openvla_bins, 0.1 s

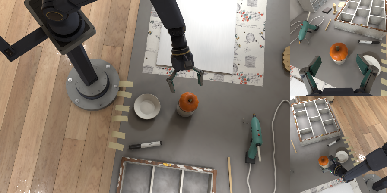R 156 -30 1147, 21 90 39, -96 26 -7, 96. Camera 1255, 0 -27 -96

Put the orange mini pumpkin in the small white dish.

131 137 133 128 128 128 255
